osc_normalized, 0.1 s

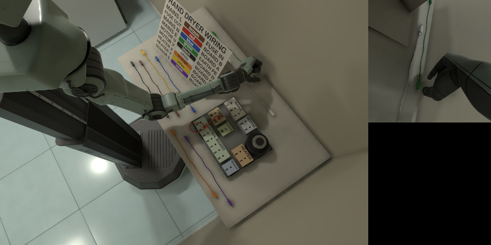R 687 223 923, 71 -7 -70, 9 100 0, 14, tips 20 33 148, 20 79 150, 8 52 89, -14 49 80. Base. Camera 396 -329 2045, -7 28 -96, 100 -3 -8

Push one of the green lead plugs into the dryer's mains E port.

[-0.007, -0.009, -0.025, 0.000, 0.000, 0.000, 0.75, 0.000, 0.000, 0.000, 0.000, 0.000, 0.000, 0.000, 0.000, 0.000, 0.000, 0.000, 0.000, 0.000, 0.000, 0.000]
